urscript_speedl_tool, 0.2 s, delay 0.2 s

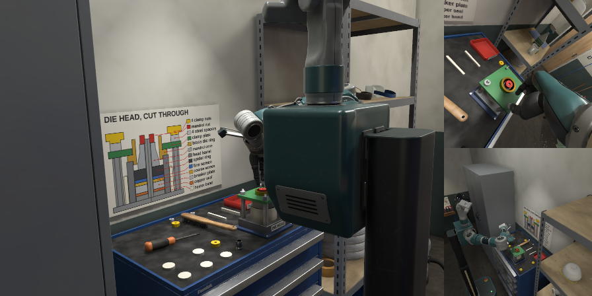R 117 300 1162, 3 100 2, 48 -3 88, 12, tips 15 28 124, 15 66 125, 7 44 65, -10 42 58, -22 41 53. Base. Camera 496, -1 16 99, 100 4 0

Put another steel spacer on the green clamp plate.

speedl(in_tool([0.234, 0.067, 0.111, 0.02, 0.02, -0.42]), a=5)
rq_move(216)
set_thumb([0.000, 0.000, 0.000])
set_index([0.000, 0.000, 0.000])
set_middle([0.000, 0.000, 0.000])
set_ring([0.000, -0.005, 0.010])
set_little([0.001, 0.000, 0.007])
set_base([0.000, 0.000, 0.00])
